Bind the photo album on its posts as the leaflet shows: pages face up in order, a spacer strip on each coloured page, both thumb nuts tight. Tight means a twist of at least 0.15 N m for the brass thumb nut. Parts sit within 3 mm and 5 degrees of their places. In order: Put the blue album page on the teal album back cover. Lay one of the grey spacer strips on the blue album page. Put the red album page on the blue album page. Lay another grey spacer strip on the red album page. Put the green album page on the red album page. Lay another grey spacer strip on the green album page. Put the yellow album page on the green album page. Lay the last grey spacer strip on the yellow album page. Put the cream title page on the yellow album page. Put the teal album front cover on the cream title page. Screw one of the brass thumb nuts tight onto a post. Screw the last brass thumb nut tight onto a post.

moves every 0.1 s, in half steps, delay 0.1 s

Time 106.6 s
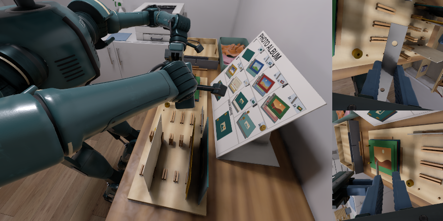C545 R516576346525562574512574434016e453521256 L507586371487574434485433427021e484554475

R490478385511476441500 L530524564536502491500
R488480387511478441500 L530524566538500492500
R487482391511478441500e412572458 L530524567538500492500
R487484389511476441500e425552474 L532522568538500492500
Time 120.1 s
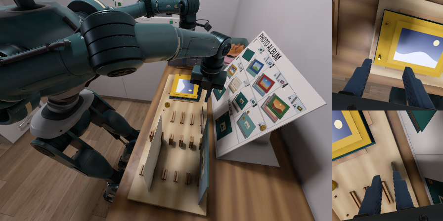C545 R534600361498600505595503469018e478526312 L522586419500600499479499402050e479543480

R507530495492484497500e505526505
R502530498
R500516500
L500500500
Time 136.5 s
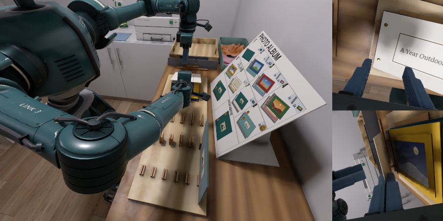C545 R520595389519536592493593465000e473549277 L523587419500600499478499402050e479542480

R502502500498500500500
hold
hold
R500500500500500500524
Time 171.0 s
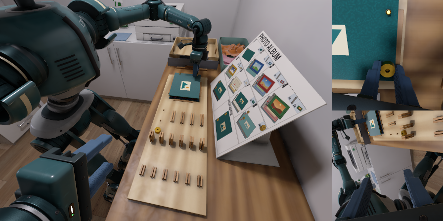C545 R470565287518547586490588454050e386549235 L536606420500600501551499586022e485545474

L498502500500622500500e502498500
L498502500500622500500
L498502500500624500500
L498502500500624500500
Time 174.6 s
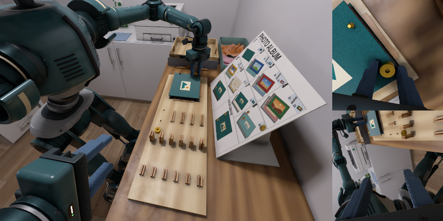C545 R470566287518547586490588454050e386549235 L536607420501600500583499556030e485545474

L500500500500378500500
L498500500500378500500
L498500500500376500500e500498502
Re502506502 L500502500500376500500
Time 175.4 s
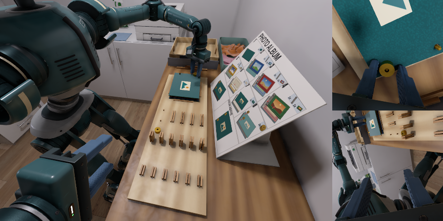C545 R470565287518547586490588454050e386549235 L536606419500600500427499568030e485545475

L500502500500386502470
L500498500500426500500
hold
L498500500500496500500
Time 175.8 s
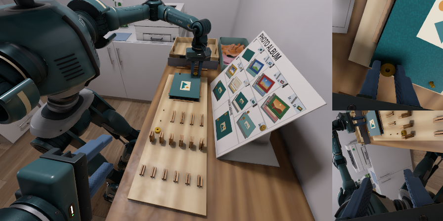C545 R470566287518547586490588454050e386549235 L537607419499600500400499500023e485546475

L498500500500508500500
Re500500498 L498500500500550500500e502492498
L498500500500596500500
L498500500500620500500
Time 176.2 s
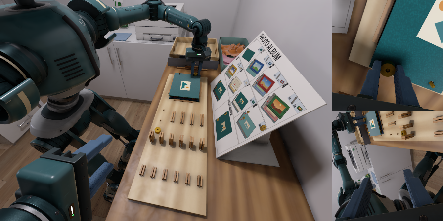C545 R470565287518547586490588454050e386549235 L537607419499600500401499511022e485545474

L498498500500624500500
L498498500500626500500
L498498500500626500500
L498500500500624500500e502496500
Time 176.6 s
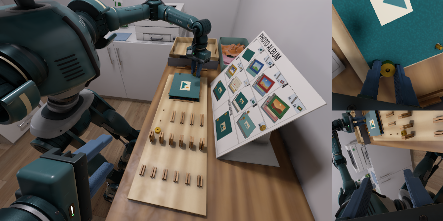C545 R470565287518547586490588454050e386549235 L536607419500600501445499583022e485545474

Re502504500 L498500500500624500500
L498500500500624500500
L498498500500624500500e498496498
L498498502500624500500
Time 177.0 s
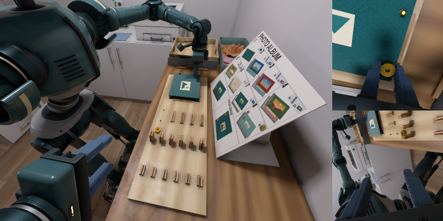C545 R470566287518547586490588454050e386549235 L536607420501600501531499595022e485546474

L498498502500624500500
L498500502502624500500
L500500502502624500500
L500500502500622500500
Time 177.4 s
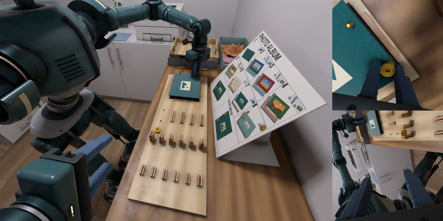C545 R470566287518547586490588454050e386549235 L536607420501600500594499535022e485545474

L500500502500622500500e502496500
L500500502500622500500
L500500502500622500500
L502500502500622500500
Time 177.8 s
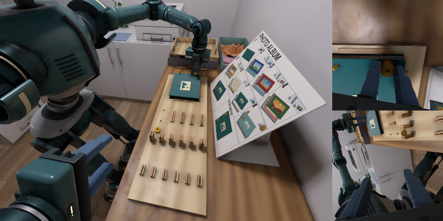C545 R470565287518547586490588454050e386548235 L537607420501600499586499449022e485545474

L502500502500624500500
L502500500500624498500e502496500
L502500500500622498500
L502500500500622498500
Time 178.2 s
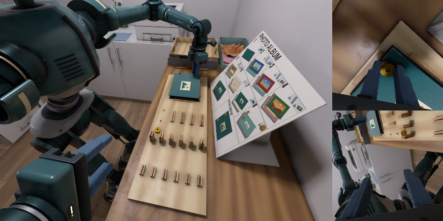C545 R470566287518547586490588454050e386548235 L537607420500600499514499401022e485545474

L502500500500616500500
L502500500500574500500
L502500500500528500500
hold
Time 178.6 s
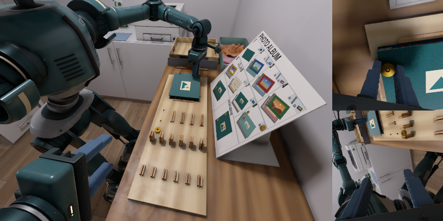C545 R470565287518547586490588454050e386549235 L537607419499600499442499418022e485546474

hold
L502500500500498500514
L502500500500498500508
hold
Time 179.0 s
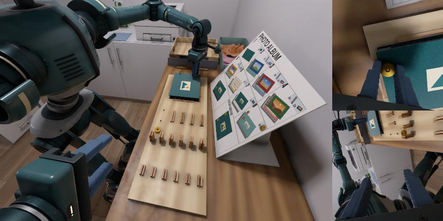C545 R470565287518547586490588454050e386549235 L537607420499600499440499420024e485546474

hold
L498500500500492500500
L498500500500452500500
L500500500500406500500e500496502
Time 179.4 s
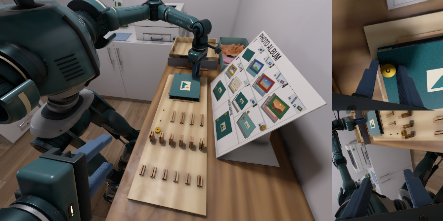C545 R470565287518547586490588454050e386548235 L537607419499600499442499418030e485546474

L500500500500384500500
L498498498500380500500
L498500500500378500500
Re500500498 L500500500500378500500e498496502
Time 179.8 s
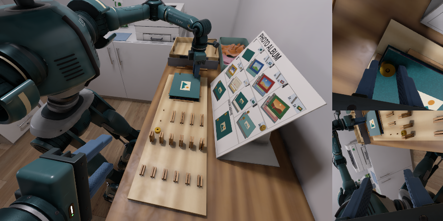C545 R470565287518547586490588454050e386549235 L537607420500600499514499401030e485546474

L500500500500378500500
L500498500500378500500
L500500500500378500500
L500500500500380500500
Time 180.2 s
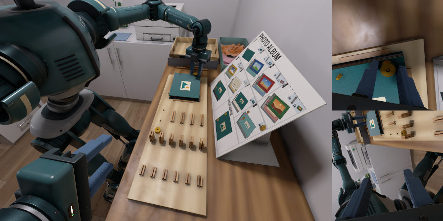C545 R470565287518547586490588454050e386549235 L537607420501600499586499449030e485545474

L500500498500380500500e502496500
Re502506502 L500500498500378500500
L500500500500378500500
L500500502500378500500e500498500
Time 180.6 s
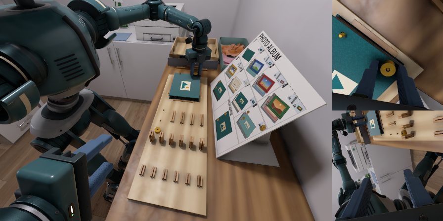C545 R470565287518547586490588454050e386549235 L536607420501600500594499534030e485545474

L500498500500378500500
L500500500500380500500
L500502500500380500500
L500500500500378500500e502498500
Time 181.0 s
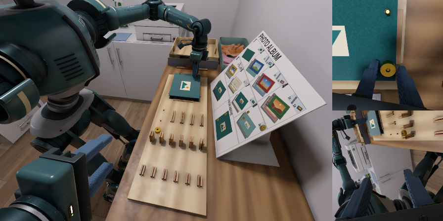C545 R470566287518547586490588454050e386549235 L536607420500600501533499594030e485545474

L500500500500378500500
L500500500500378500500
L500502500500378500500
Re500500498 L500500500500386500492e502494498
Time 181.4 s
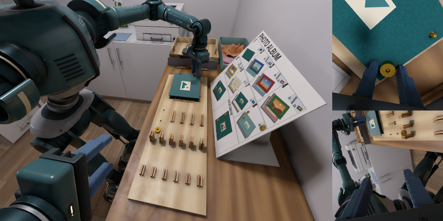C545 R470565287518547586490588454050e386549235 L536607419500600501448499585030e485545474

L500498500500428500500
L500498500500474500492
L500500500500496500492
hold
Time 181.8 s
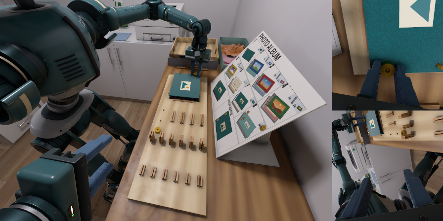C545 R470566287518547586490588454050e386549235 L536607419500600500411499546023e485545474

hold
L500500500500508500500
L500500500500544500500
L500500500500582500500
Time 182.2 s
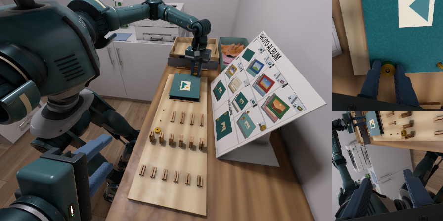C545 R470565287518547586490588454050e386549235 L536607419500600500414499550022e485545474

L500498500500602500500
L500498500500606500500
L500498500500606500500
L498498500500606500500
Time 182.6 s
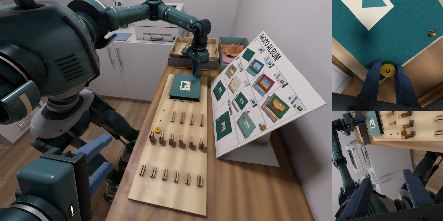C545 R470565287518547586490588454050e386549235 L536607420500600501470499595022e485545474

Re500502500 L498500500500606500500e500494500
L498500500500606500500
L498500500500606500500
L498498500500608500500
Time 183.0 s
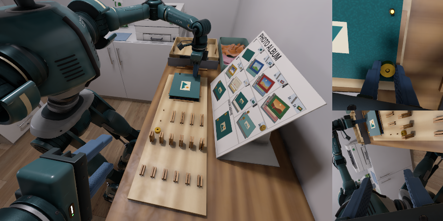C545 R470565287518547586490588454050e386549235 L536607420501600500545499590022e485545474

L498500498500608500500
L498500498500600500500
L498500498500564500500
hold
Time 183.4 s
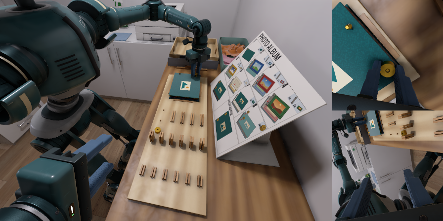C545 R470565287518547586490588454050e386549235 L536607420501600500593499537022e485546474

hold
hold
L498500500500546500500e502494500
L498500500500594500500
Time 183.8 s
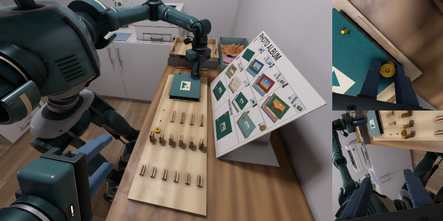C545 R470565287518547586490588454050e386549235 L536607420501600500595499530022e485546474

L498500498500616500500
L498500498500616500500
L498500498500616500500
L498500500500618500500e500496502
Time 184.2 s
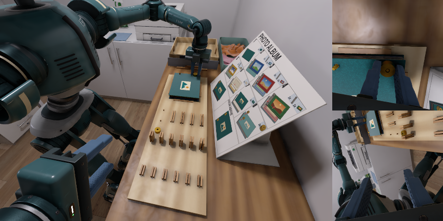C545 R470566287518547586490588454050e386548235 L537607420501600499587499450022e485546474

Re502506500 L498498500500618500500
L498500500500618500500
L498500500500618500500e500500502
L500500500500610500500
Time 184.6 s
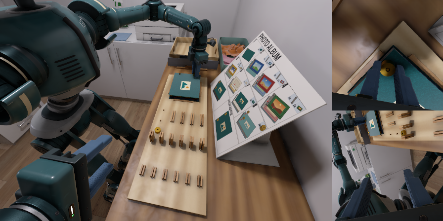C545 R470566287518547586490588454050e386549235 L537607420500600499519499402021e485546474

L500500500500570500500
L500500500500528500500
hold
hold
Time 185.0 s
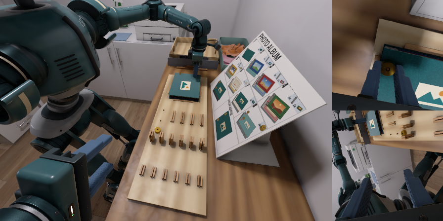C545 R470566287518547586490588454050e386549235 L537607419500600499479499402021e485546474

L500500500500502500515
L500500500500502500513
hold
hold
L500498500
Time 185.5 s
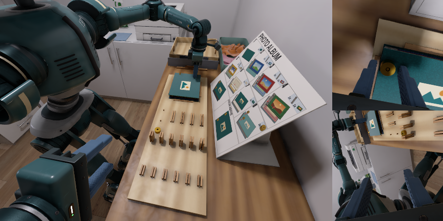C545 R470565287518547586490588454050e386549235 L537607419500600499478499402034e485546474

L500480500
L499464496500496500500
L488460474500482500500
L476470450500466500506
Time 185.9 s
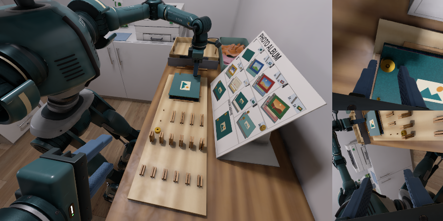C545 R470565287518547586490588454050e386549235 L537603419500600499479499402034e485544474

L461480425500448500500e523484471
L450486407500436500500
L441486398500428500500
L438484395500426500500
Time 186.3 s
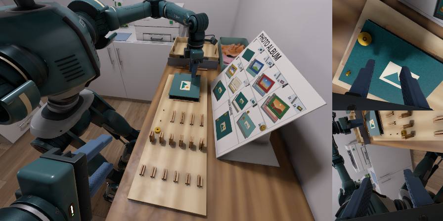C545 R470566287518547586490588454050e386549235 L529598405501600499513499401040e489541469

L440484391500424500500
L445490388498424500500e539482421
L447502388498424502500e538490411
L446510390500426502500e533494406
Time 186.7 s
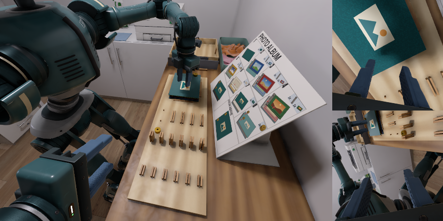C545 R470566287518547586490588454050e386549235 L516595382501600500563499422040e498539454

L444514392500426500500e528496401
L442514394498424500500e522504402
L440512393498424500500e515504395
L443518398498428500500e507506394
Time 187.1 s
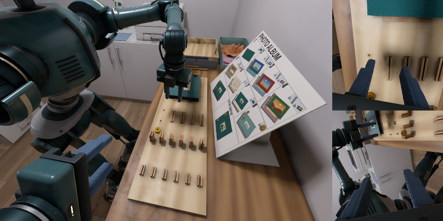C545 R470565287518547586490588454050e386549235 L504598359501600500594499466040e504538434

L452516407500436500500e499502403
L460512423498446500500e495506418
L472506447498460500500e494504446
L481504467498476500500
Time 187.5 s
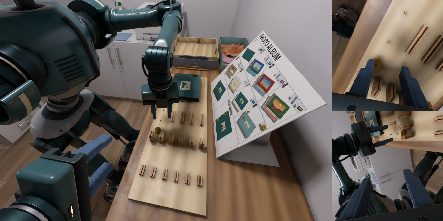C545 R470566287518547586490588454050e386549235 L493601340501600501599499512040e504539413

L493500483500488500500
hold
hold
hold
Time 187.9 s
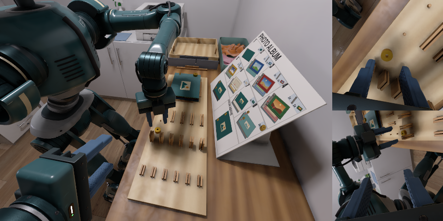C545 R470565287518547586490588454050e386549235 L491601335501600501597499524040e503539408

hold
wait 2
L502500500
hold
hold
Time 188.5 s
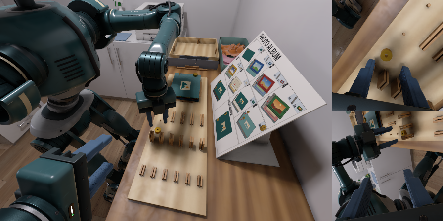C545 R470565287518547586490588454050e386549235 L491601335501600501597499523040e503539408

hold
L498502502500504500503
L496506501500508500493
L493516503500514500500
L491524505500518500500
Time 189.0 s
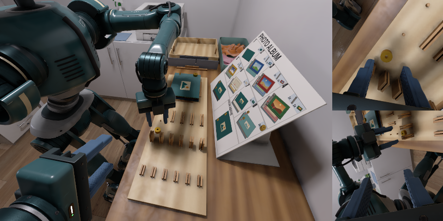C545 R470565287518547586490588454050e386549235 L491602335501600501598499520038e503540408

L493536505
L498546502498504500500
L500542498
L501530496
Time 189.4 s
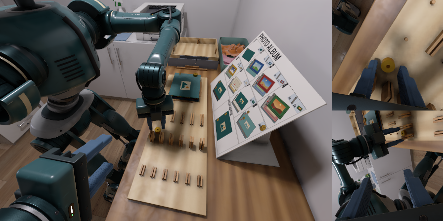C545 R470565287518547586490588454050e386549235 L490610336501600500599499512033e504543409

L498516498
L500506500500500500467
hold
hold
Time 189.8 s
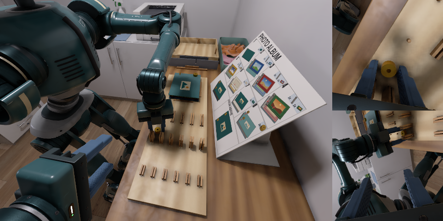C545 R470565287518547586490588454050e386549235 L490613336501600500599499512027e504546408

hold
hold
hold
L500496500
L500478502
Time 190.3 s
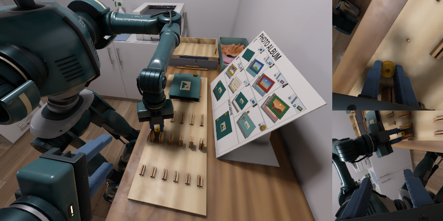C545 R470565287518547586490588454050e386549235 L490613336501600500599499513021e504546408

L499456504500498500500
L500446510500488500500
L503448519500476500500
L510464538502456500500
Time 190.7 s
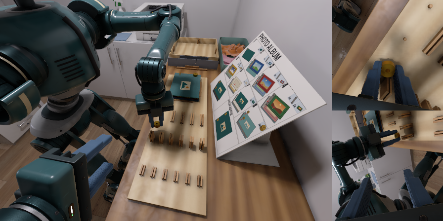C545 R470565287518547586490588454050e386549235 L490604337501600500598499518021e504542410

L518482555502436500500
L527492571500416500500
L534492582500404500500
L533490588500396500500
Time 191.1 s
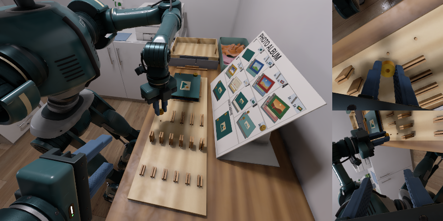C545 R470565287518547586490588454050e386549235 L494600350501600500577499564021e505538421

L531492588500394502500e488488591
L531498586502392500500e483486584
L531502586502392500500
L531502588502394500500
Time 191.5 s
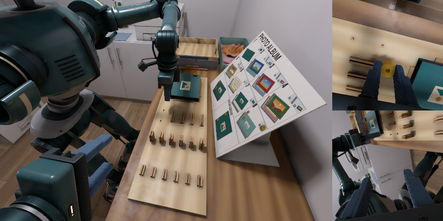C545 R470566287518547586490588454050e386549235 L500599368500600501510499600021e502536440

L530500590500394500500
L532502590500394500500
L534502590500392500500
L534500590500392500500e457500570
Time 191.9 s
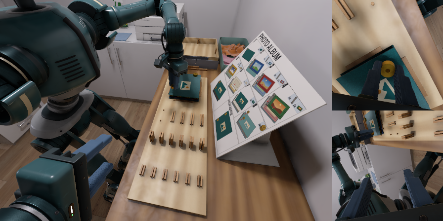C545 R470565287518547586490588454050e386550235 L507599386500600500437500577021e496537458

L531500588500396500500e456496562
L526500581502404500500
L523504574502414502500
L520504564500432500500
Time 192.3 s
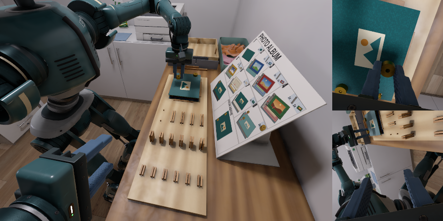C545 R470565287518547586490588454050e386549235 L514600404499600500401499515021e486537472

L519506558500450500500
L514510551500472500500
L511512546502488500500
L507508530
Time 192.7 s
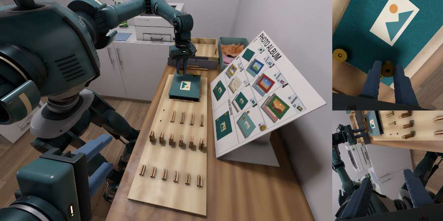C545 R470566287518547586490588454050e386549235 L518601416499600499401499483021e479539480

hold
L500500500
hold
hold
